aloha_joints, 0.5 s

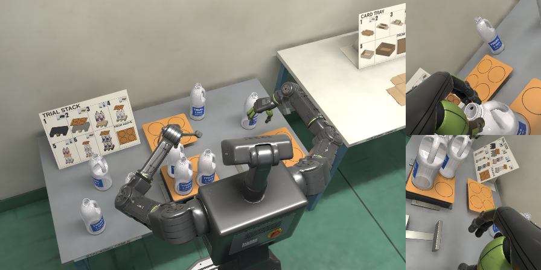R joints 49 49 -41 63 94 -75 -67, 541 -360 282, 0 0 -100, 43 90 0, 52, tips 15 13 124, 24 80 125, 7 81 125, -10 40 66, -21 39 59. L joints 47 21 -53 96 28 -78 36, 545 50 298, 1 1 -100, -95 30 -1, 18, tips 15 -30 124, 24 -62 125, 6 -65 125, -10 -43 56, -22 -42 51. Torso joints 475. Base. Camera -432 381 1684, 56 -26 -79, -38 -92 4
[0.823, 0.369, -0.928, 1.672, 0.484, -1.354, 0.626, 0.19, 0.015, -0.030, 0.124, 0.024, -0.062, 0.125, 0.006, -0.065, 0.125, -0.010, -0.043, 0.056, -0.022, -0.042, 0.051, 0.855, 0.862, -0.712, 1.099, 1.643, -1.310, -1.171, 0.54, 0.015, 0.013, 0.124, 0.024, 0.080, 0.125, 0.007, 0.081, 0.125, -0.010, 0.040, 0.066, -0.021, 0.039, 0.059, 0.475, 0.000, 0.000, 0.000]

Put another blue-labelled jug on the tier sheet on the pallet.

[0.819, 0.368, -0.928, 1.666, 0.481, -1.346, 0.624, 0.17, 0.015, -0.029, 0.124, 0.024, -0.063, 0.125, 0.006, -0.066, 0.125, -0.010, -0.043, 0.056, -0.021, -0.042, 0.051, 0.855, 0.862, -0.712, 1.098, 1.643, -1.310, -1.171, 0.54, 0.015, 0.013, 0.124, 0.024, 0.081, 0.125, 0.007, 0.081, 0.125, -0.010, 0.041, 0.066, -0.021, 0.039, 0.059, 0.475, 0.000, 0.000, 0.000]
